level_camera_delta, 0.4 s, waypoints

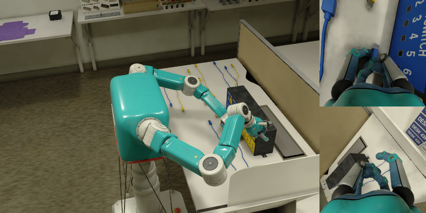R 407 989 1123, 63 77 13, -75 64 -16, 0, tips 0 14 99, 19 0 123, 0 -15 78, -18 0 123. L 336 1292 1570, 15 76 63, 19 -65 74, 0, tips 0 -15 98, 10 0 120, 0 16 75, -15 0 122. Base. Camera 2014, -4 58 81, 100 7 0

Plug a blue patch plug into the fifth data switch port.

R500500500499501501500t500509486i500500500m500497502r500500500 L500500500500502500500t500492488i487500491m500502505r511500494 B500500501
